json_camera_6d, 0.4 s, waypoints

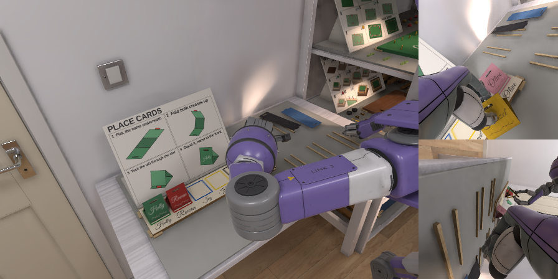R 538 -29 1091, -47 4 88, -77 46 -44, 0, tips 22 44 80, 18 46 124, 6 44 74, -10 40 66. L 153 83 934, 10 84 54, 10 53 -84, 13, tips 15 -33 124, 21 -62 125, 4 -61 124, -12 -62 121. Base. Camera 1531, -9 -81 -58
{"right": {"position": [0.538, -0.029, 1.091], "rotation": [0.419, 0.889, 0.184, -0.775, 0.456, -0.438], "gripper": 0.000, "thumb": [0.022, 0.044, 0.080], "index": [0.018, 0.046, 0.124], "middle": [0.006, 0.044, 0.074], "ring": [-0.010, 0.040, 0.066]}, "left": {"position": [0.153, 0.083, 0.934], "rotation": [0.990, -0.139, 0.029, 0.099, 0.530, -0.842], "gripper": 0.013, "thumb": [0.015, -0.033, 0.124], "index": [0.021, -0.062, 0.125], "middle": [0.004, -0.061, 0.124], "ring": [-0.012, -0.062, 0.121]}, "base": [0.000, 0.000, 0.000]}

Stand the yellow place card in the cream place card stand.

{"right": {"position": [0.538, -0.029, 1.091], "rotation": [0.420, 0.889, 0.184, -0.775, 0.456, -0.437], "gripper": 0.000, "thumb": [0.022, 0.044, 0.081], "index": [0.018, 0.048, 0.125], "middle": [0.006, 0.044, 0.075], "ring": [-0.010, 0.040, 0.066]}, "left": {"position": [0.080, 0.098, 0.930], "rotation": [0.898, -0.319, 0.304, 0.426, 0.455, -0.782], "gripper": 0.000, "thumb": [0.015, -0.038, 0.123], "index": [0.021, -0.059, 0.125], "middle": [0.004, -0.059, 0.124], "ring": [-0.012, -0.062, 0.121]}, "base": [0.000, 0.000, 0.000]}
